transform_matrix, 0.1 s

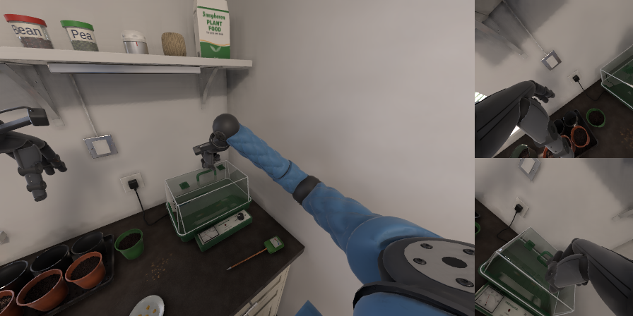R 565 -257 339, 5 -8 -100, 100 1 5, 0, tips 36 64 79, 21 15 93, 6 44 75, -13 41 67. L 582 134 441, 0 0 -100, -100 0 0, 96, tips 17 13 122, 29 -106 123, 6 -107 125, -18 -107 121. Camera 99 -53 654, 73 -50 -47, -57 -82 0
right matrix: -0.006 0.999 0.049 0.565 0.997 0.010 -0.076 -0.257 -0.076 0.048 -0.996 0.339; gripper: 0.000; thumb: 0.036 0.064 0.079; index: 0.021 0.015 0.093; middle: 0.006 0.044 0.075; ring: -0.013 0.041 0.067
left matrix: 0.001 -1.000 -0.002 0.582 -1.000 -0.001 0.002 0.134 -0.002 0.002 -1.000 0.441; gripper: 0.096; thumb: 0.017 0.013 0.122; index: 0.029 -0.106 0.123; middle: 0.006 -0.107 0.125; ring: -0.018 -0.107 0.121

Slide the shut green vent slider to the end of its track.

right matrix: -0.004 0.997 0.071 0.585 0.995 0.011 -0.102 -0.236 -0.103 0.071 -0.992 0.321; thumb: 0.030 0.043 0.088; index: 0.023 0.047 0.117
left matrix: 0.001 -1.000 -0.001 0.582 -1.000 -0.001 0.001 0.133 -0.001 0.001 -1.000 0.441
